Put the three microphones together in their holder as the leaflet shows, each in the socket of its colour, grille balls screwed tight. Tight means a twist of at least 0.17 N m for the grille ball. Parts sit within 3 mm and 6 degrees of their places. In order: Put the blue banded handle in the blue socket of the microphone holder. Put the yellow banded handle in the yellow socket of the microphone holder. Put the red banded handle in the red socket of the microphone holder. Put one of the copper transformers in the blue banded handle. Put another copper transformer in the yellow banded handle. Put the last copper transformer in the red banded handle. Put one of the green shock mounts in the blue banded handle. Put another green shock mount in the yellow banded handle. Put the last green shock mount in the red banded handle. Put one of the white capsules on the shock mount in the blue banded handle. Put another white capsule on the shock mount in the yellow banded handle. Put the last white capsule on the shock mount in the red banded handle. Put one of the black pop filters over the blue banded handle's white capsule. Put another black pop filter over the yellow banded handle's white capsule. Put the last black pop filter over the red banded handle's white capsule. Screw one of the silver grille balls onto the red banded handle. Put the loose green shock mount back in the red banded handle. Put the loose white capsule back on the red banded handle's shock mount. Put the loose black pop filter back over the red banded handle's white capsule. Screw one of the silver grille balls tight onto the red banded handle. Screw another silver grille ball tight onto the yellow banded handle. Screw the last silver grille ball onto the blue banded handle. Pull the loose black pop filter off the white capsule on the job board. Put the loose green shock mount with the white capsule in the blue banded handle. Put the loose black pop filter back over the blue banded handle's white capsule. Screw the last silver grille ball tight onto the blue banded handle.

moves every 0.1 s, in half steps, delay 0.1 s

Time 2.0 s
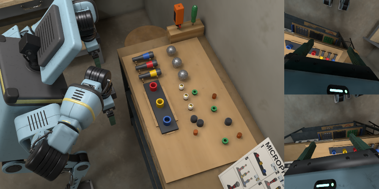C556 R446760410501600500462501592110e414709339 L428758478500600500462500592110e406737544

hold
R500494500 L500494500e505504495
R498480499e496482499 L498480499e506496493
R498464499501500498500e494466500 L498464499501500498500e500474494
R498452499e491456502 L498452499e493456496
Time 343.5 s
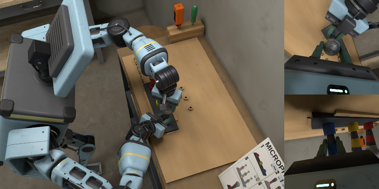C556 R508801426562546564428501569027e463755318 L504783425500600501420500560049e460732488

L500502500500602500500
L500502500500602500500
L500502500500602500500
L500502500502602500500
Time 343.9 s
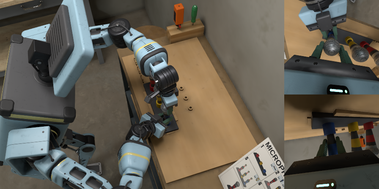C556 R508801426562546564428501569027e463755318 L504783425501600501484500599049e461734488

L500502500502602500500
L500502500501602502500
L500502500501598502500e501502496
L498502500502578500500
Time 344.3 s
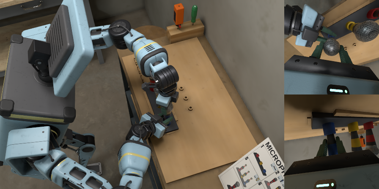C556 R508801426562546564428500570027e463755318 L505783425501600500557499582049e461735488

L498502500500550500514
L500502500500524500513
L500500500500508500500
hold
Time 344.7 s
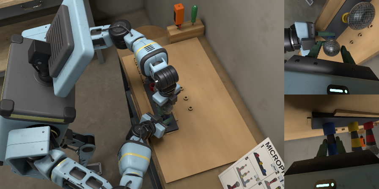C556 R508801426562546564428500569027e463755318 L504783425501600500575499567062e461736488

L500500498500494500500
L500500500500466500500
L500500500500434500500
L500500500498410500500
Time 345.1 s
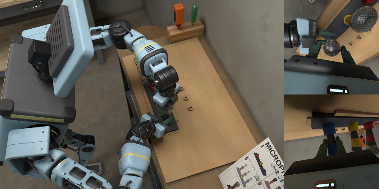C556 R508801426562546564428500569027e463755318 L504783425501600501555499583062e461735488

L500500500498398500500
L502500500500392500500e496488499
L502500500500390500500
L500500500498390500500
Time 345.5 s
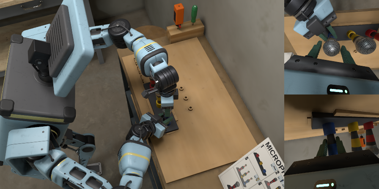C556 R508801426562546564428500569027e463755318 L504783425500600501479499598062e461733488

L500500500499392498500
L500500500499392498500
L500500500498390500500
L500500502498390500500
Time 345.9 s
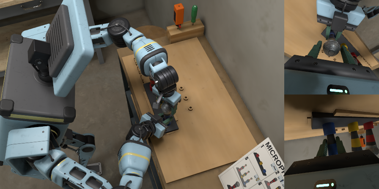C556 R508801426562546564428500569027e463755318 L504783425501600501414501551062e460732488

L500500500498392500500
L500500500498392500500e498486500
L500500500498390500500
L500498500500390500500
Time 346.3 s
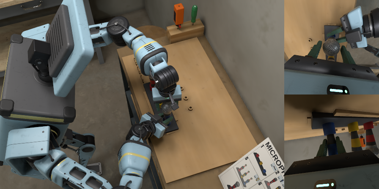C556 R508801426562546564428500569027e463755318 L504783425501600500404501471062e460730488

L500500500500390500500
L500500500498390500500
L500500500499392498500
L500500500499392498500e497484497
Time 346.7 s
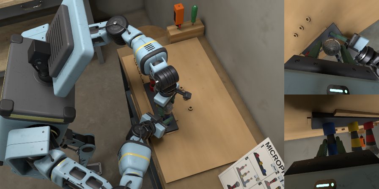C556 R508801426562546564428500569027e463755318 L504783425501600501457501410062e459728487

L500500500498392500500
L500500500498392500500
L500500500500390500500
L500500500498390500500
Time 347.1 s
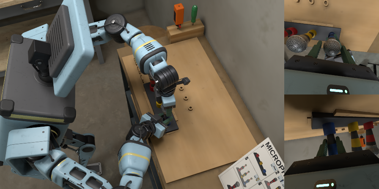C556 R508801426562546564428500569027e463755318 L504783425501600501537500407062e459725487

L502498500498390500500e494478492
L500498500498390500500
L500500498498392500500
L500502500500392500500
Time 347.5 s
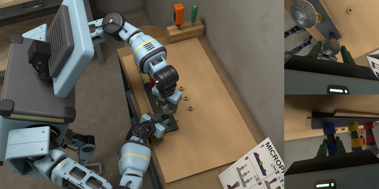C556 R508801426562546564428500569027e463755318 L504783424501600500594499465062e457721485

L500500502500396500500
L500498500498414500500
L500500500498440500500
L500500500500468500500
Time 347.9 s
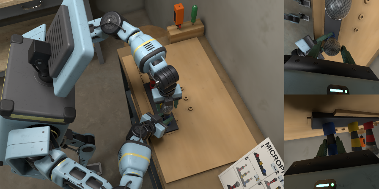C556 R508801426562546564428500569027e463755318 L505783425501600500596499528062e456719484

hold
hold
L500500500500500500460
L500500500500500500460
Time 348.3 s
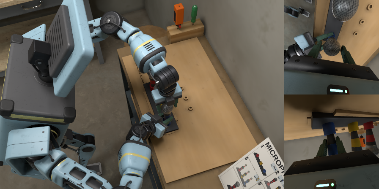C556 R508801426562546564428500569027e463755318 L504783425501600501595499532060e456718484

L500500500500500500460
L500500500500500500490
L500500500500500500490
L500500500500500500490
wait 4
L500500500500534500500
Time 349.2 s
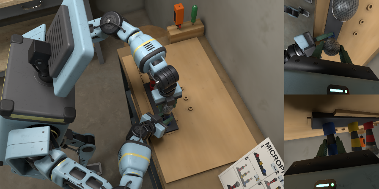C556 R508801426562546564428500569027e463755318 L505783425501600501595499532049e456718484

L500500500500570500500
L500500500502588500500
L500500500502596500500
L498500500501602502500
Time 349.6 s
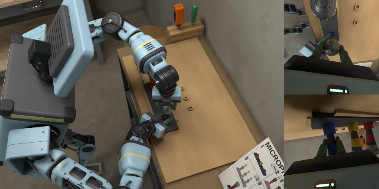C556 R508801426562545564428500570027e463755318 L505783424501600501596499472049e457721485

L498500501501602502500
L498500501502602500500
L498502501502602500500
L500502500504602501500
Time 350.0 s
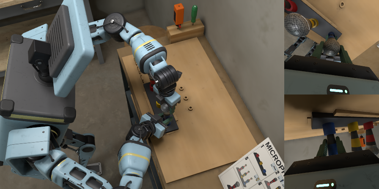C556 R508801426562545564428500569027e463755318 L505783425501600500548499412049e458725487

L500502500504602501500
L500502502504602501500
L500502502504602501500e500506502
L500502502504602501500
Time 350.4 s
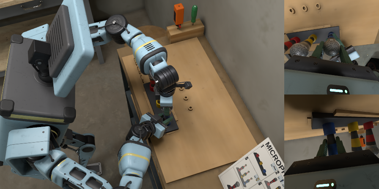C556 R508801426562545564428500569027e463755318 L505783424501600500473500404049e459727487

L500502502504602501500
L500502502504604501500
L500502502504602501500
L500502502502602500500
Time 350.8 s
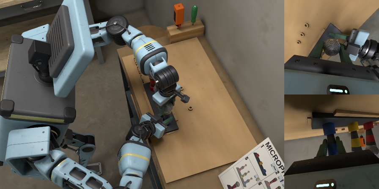C556 R508801426562545564428501569027e463755318 L504783424500600500414500450049e460730488

L501502502502602499500
L501502502502602499500
L501502502502602499500
L501502502502602499500
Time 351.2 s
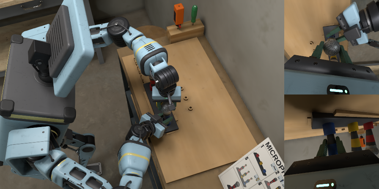C556 R508801426562545564428501569027e463755318 L504783424500600500403500525049e460732488

L502502500502602499500e500502500
L502502500502602499500
L502502500502604500500
L502502500500604500500
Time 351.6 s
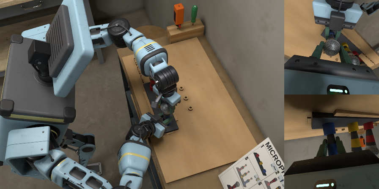C556 R508801426562546564428501570027e463755318 L504783425500600501448499586049e461733488

L500502500500602500500
L500502500500602500500
L500502500500602500500
L500502500500602500500
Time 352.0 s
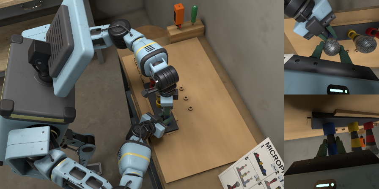C556 R508801426562546564428501570027e463755318 L504783425501600501523499597049e461735488

L500502500502598500500
L500502500502576500500
L500502500500550500514
L500502500500526500513
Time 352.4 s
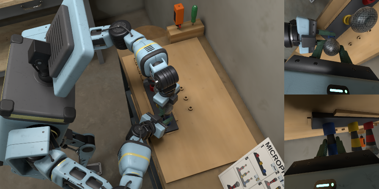C556 R508801426562546564428500570027e463755318 L504783425501600500572499569056e461736488

hold
hold
L500500500500494500500
L500500500500466500500
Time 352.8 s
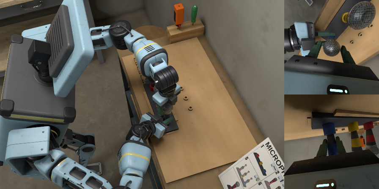C556 R508801426562546564428500569027e463755318 L504784425501600501574499568062e461736488

L500500500500434500500e499490498
L500500500498410500500
L500498500498398500500
L500500500498392500500
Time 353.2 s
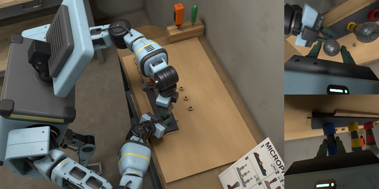C556 R508801426562546564428500569027e463755318 L504784425501600501520499598062e461735488

L500500498498390500500
L500500500498392500500
L500500500498392500500
L500500500498392500500e498486500
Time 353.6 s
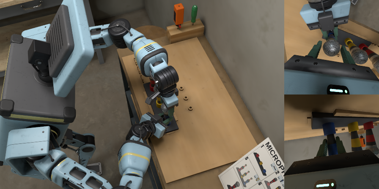C556 R508801426562546564428500569027e463755318 L504784425501600500442500581062e461734488

L500500500500390500500
L500500500500390500500
L500500500498392500500
L500500500498392500500
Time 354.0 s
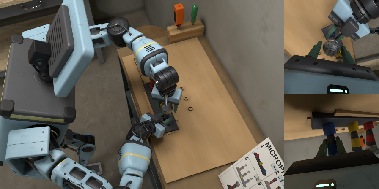C556 R508801426562546564428500569027e463755318 L504784424500600501401500512062e460731488

L500500502499390498500
L500500500500390498500
L500500500498392500500
L500500500498392500500
